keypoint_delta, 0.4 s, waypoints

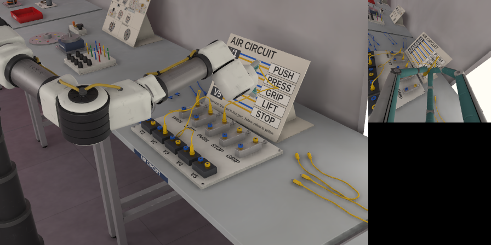R 148 583 1318, 23 37 90, 96 4 -26, 4, tips 0 -13 198, 5 5 197, -4 5 197. Base. Camera 902, -3 48 88, 100 7 0

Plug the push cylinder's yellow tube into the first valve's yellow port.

R411506575511431519564432489t500527488i471482483m528480483 B500500500
